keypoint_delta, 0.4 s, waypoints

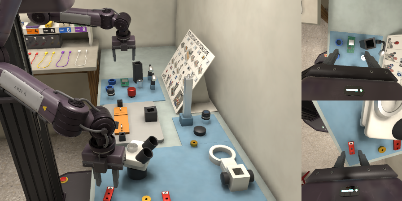R -131 600 583, 0 100 0, 99 0 -14, 40. L -139 500 1328, -5 95 31, 99 1 14, 83. Base. Camera 655, 0 49 87, 100 1 0

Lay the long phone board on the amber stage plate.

R500500500 L491593504479500497525501505 B500500500
